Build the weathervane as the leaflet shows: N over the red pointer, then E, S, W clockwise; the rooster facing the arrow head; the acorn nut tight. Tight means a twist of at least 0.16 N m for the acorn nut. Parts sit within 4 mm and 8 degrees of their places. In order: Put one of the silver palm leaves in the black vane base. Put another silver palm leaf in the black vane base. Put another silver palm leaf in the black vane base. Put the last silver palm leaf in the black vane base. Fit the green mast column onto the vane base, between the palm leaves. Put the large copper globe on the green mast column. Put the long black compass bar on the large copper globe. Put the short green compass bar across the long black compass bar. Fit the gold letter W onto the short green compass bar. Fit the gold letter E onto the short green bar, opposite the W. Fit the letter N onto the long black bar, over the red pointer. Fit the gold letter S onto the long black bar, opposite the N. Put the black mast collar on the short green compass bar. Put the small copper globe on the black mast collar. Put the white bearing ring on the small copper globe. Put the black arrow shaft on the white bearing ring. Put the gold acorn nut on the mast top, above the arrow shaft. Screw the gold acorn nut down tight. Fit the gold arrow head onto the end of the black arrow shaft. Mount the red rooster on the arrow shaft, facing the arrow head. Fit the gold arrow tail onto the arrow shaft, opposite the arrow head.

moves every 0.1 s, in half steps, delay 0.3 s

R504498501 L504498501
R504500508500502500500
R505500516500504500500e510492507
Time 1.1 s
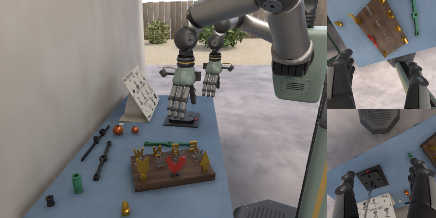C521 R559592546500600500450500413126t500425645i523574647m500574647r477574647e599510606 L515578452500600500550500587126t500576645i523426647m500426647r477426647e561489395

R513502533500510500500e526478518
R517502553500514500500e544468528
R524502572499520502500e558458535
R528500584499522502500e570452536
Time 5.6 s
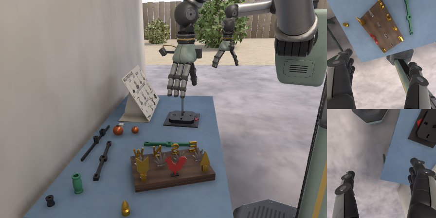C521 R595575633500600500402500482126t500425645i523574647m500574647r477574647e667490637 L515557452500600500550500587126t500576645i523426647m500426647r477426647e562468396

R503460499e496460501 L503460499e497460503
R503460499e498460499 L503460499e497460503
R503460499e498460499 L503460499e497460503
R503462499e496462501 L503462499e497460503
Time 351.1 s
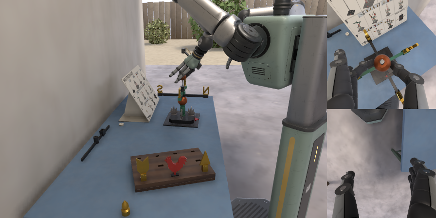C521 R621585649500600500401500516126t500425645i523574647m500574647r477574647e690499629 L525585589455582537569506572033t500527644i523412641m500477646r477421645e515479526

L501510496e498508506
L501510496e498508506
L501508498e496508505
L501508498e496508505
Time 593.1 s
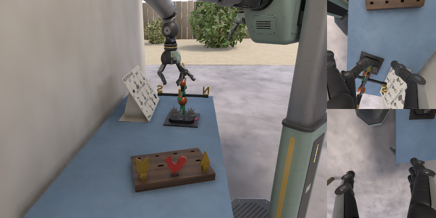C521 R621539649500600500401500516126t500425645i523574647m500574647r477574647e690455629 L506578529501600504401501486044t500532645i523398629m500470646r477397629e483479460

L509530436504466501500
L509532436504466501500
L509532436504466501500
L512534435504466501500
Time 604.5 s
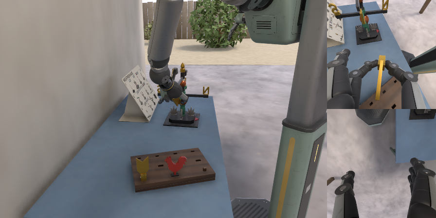C521 R621539649500600500401500516126t500425645i523574647m500574647r477574647e690455629 L512591508533565568589502455010t500515645i523422645m500488646r477411640e506480416

L496484541519482493500
L496484541519482493500
L497486543521484494500
L500488548523486494500
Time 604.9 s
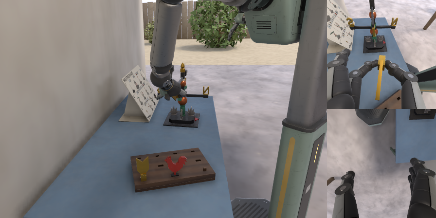C521 R621539649500600500401500516126t500425645i523574647m500574647r477574647e690455629 L510587517527553580595501467010t500515645i523422645m500488646r477411640e504483418

L505492552521486494500
L508496555520488496500
L512498548516492497500
L513500538513494498500
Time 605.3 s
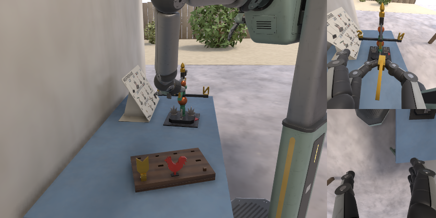C521 R621539649500600500401500516126t500425645i523574647m500574647r477574647e690455629 L510585528520538590598500478010t500515645i523422645m500488646r477411640e500491422

L509500524509496499500
L508500515504498499500
hold
hold
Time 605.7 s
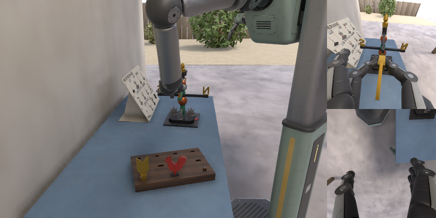C521 R621540649500600500401500516126t500425645i523574647m500574647r477574647e690455629 L512585537517529594598500483010t500515645i523422645m500488646r477411640e498498427

hold
L502498501
L503498505
L504498508497498501500
L505498506
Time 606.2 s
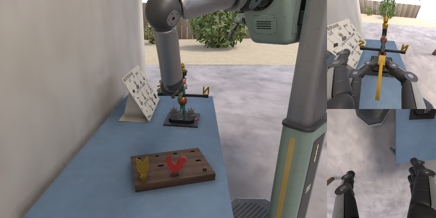C521 R621539649500600500401500516126t500425645i523574647m500574647r477574647e690455629 L512585538516528595599500483010t500515645i523422645m500488646r477411640e498499428

L505498506
L505500506497498501500
L503498505
L503498503
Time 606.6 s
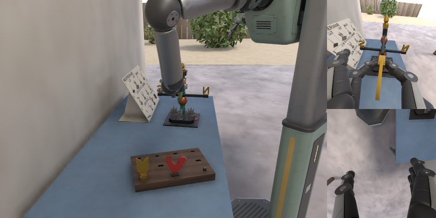C521 R621539649500600500401500516126t500425645i523574647m500574647r477574647e690455629 L513585540515529594599500484010t500515645i523422645m500488646r477411640e497500428

L503498503
hold
hold
hold
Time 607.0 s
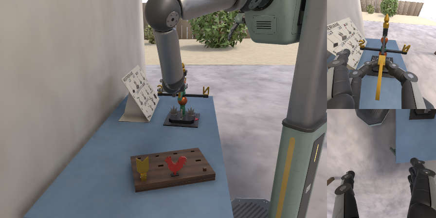C521 R621539649500600500401500516126t500425645i523574647m500574647r477574647e690455629 L513585541514531594599501485010t500515645i523422645m500488646r477411640e497500429

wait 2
L502498501
L504498501
L503498503
L503498503
L503498503
L503498503
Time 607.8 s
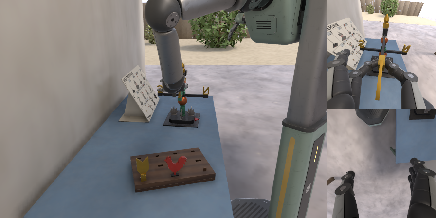C521 R621539649500600500401500516126t500425645i523574647m500574647r477574647e690455629 L513584541514531594599501485010t500515645i523422645m500488646r477411640e497500429

L501498503
L501498503
L503500505
L504500508
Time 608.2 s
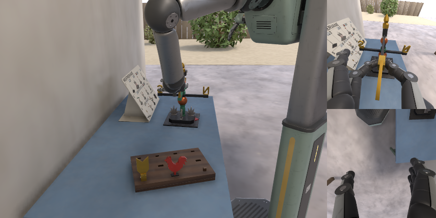C521 R621539649500600500401500516126t500425645i523574647m500574647r477574647e690455629 L513584542514531594599501485010t500515645i523422645m500488646r477411640e497501429

L502498507
L502498507
L504498508
L506498508
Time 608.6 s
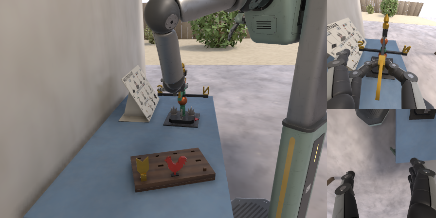C521 R621539649500600500401500516126t500425645i523574647m500574647r477574647e690455629 L514585544514531594599501485010t500515645i523422645m500488646r477411640e497501430

L506498506
L505500506
L503500505
L503498505
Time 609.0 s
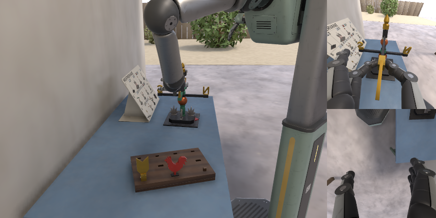C521 R621539649500600500401500516126t500425645i523574647m500574647r477574647e690455629 L514585546514531594599501485010t500515645i523422645m500488646r477411640e496502431

L503498505
L503498505
L503498505
L503500503
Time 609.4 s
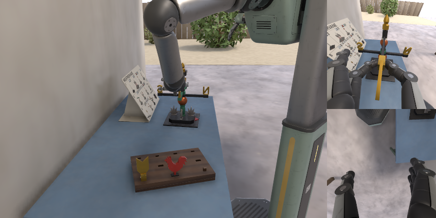C521 R621539649500600500401500516126t500425645i523574647m500574647r477574647e690455629 L514585547514531594599501485010t500515645i523422645m500488646r477411640e496503432

hold
hold
hold
hold
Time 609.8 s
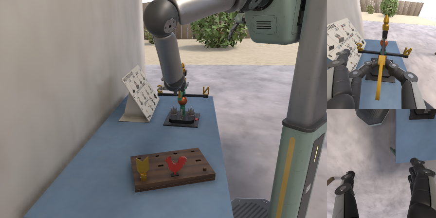C521 R621539649500600500401500516126t500425645i523574647m500574647r477574647e690455629 L515585549514531594599501485010t500515645i523422645m500488646r477411640e496504432

hold
hold
L502498501
hold
hold
L502498501
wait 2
L503498503t500482492i500501500m500529484
Le493500508
L503498499
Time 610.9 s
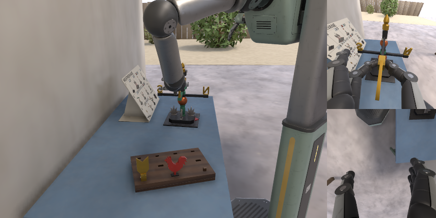C521 R621539649500600500401500516126t500425645i523574647m500574647r477574647e690455629 L515585549514531594599501485010t500515644i523422645m500488646r477411640e496504432

hold
hold
hold
hold
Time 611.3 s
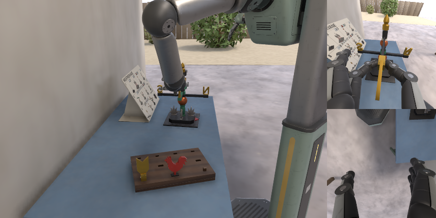C521 R621539649500600500401500516126t500425645i523574647m500574647r477574647e690456628 L515585549514531594599501485009t500515644i523423645m500488646r477411640e495504433

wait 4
L502496501
hold
L501498503
hold
hold
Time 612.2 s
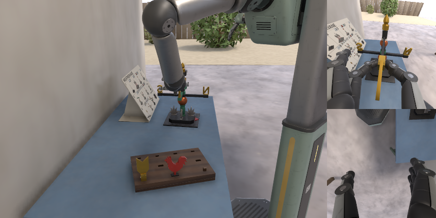C521 R621539649500600500401500516126t500425645i523574647m500574647r477574647e690456628 L515585549514531594599501485009t500515644i523423645m500488646r477411640e495503433

L503498503e505504497
hold
hold
hold
L503498505
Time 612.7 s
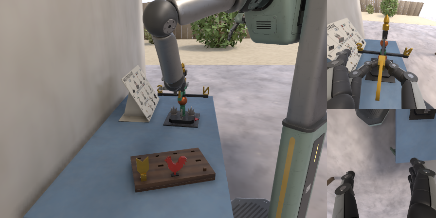C521 R620539649500600500401500516126t500425645i523574647m500574647r477574647e690455629 L515585549514531594599500485009t500515644i523423645m500488646r477411640e496504432

hold
L503498503500500500500
hold
hold
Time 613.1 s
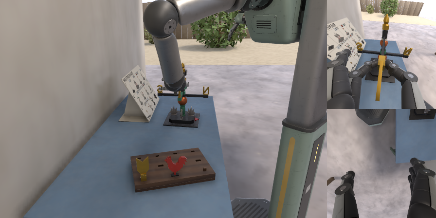C521 R620539649500600500401500516126t500425645i523574647m500574647r477574647e690455629 L515585549514531594599501485009t500515644i523423645m500488646r477411640e496504433

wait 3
L501496503
L500496500
L501496498
L501498496
hold
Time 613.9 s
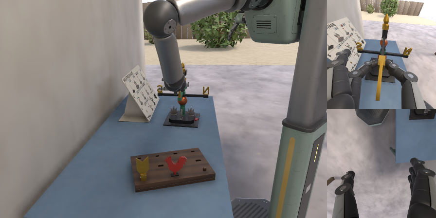C521 R621539649500600500401500516126t500425645i523574647m500574647r477574647e690455629 L515585549514531594599500485009t500515644i523423645m500488646r477411640e496504432

L500500494
L500498494
hold
hold
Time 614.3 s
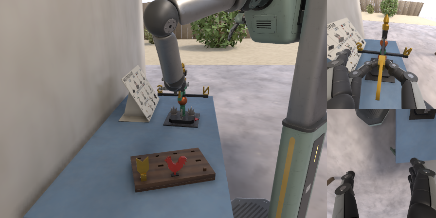C521 R621540649500600500401500516126t500425645i523574647m500574647r477574647e690455629 L515585549514531594599500485009t500515645i523423645m500488646r477411640e496504432

L503498499
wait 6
L502498501
L503498503
L503498505
hold
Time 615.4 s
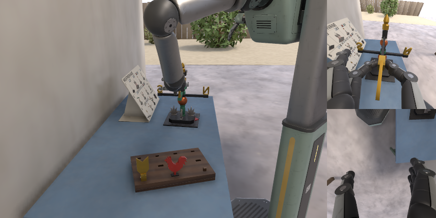C521 R621539649500600500401500516126t500425645i523574647m500574647r477574647e690455629 L515585548514531594599500485009t500515645i523423645m500488646r477411640e496503432

L502498501
L501498503
L503498503
L503498505
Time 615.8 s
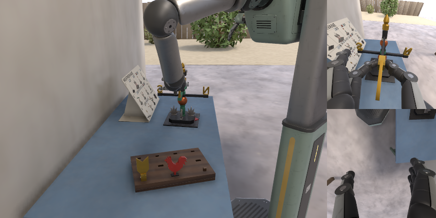C521 R621539649500600500401500516126t500425645i523574647m500574647r477574647e690455629 L515585549514531594599500485009t500515644i523423645m500488646r477411640e496504432

L505498506
hold
L504498508
hold
L504496508
hold
